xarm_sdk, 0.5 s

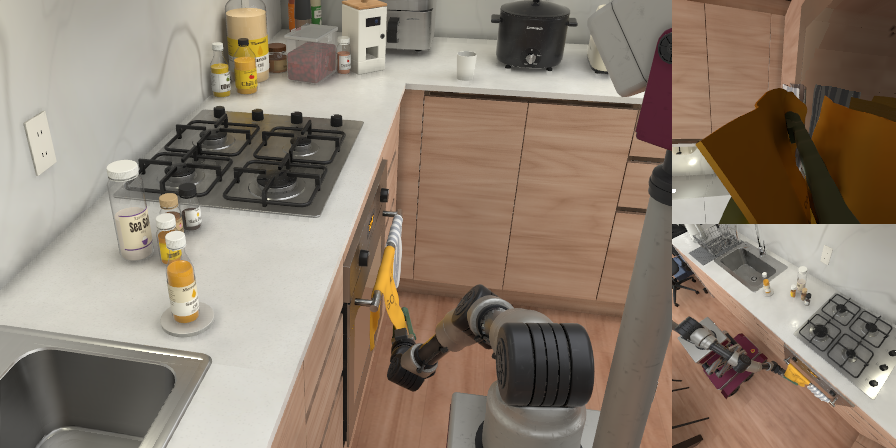R 316 -716 508, 17 -98 -8, 94 19 -27, 2. Camera 169 824 1686, 18 -85 -50, -98 -21 -1
arm.set_servo_cartesian([315.8, -715.6, 507.7, -106.7, 73.5, 173.8])
arm.set_gripper_position(14)

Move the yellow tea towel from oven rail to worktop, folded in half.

arm.set_servo_cartesian([277.4, -719.5, 606.5, -132.7, 69.4, 145.7])
arm.set_gripper_position(0)
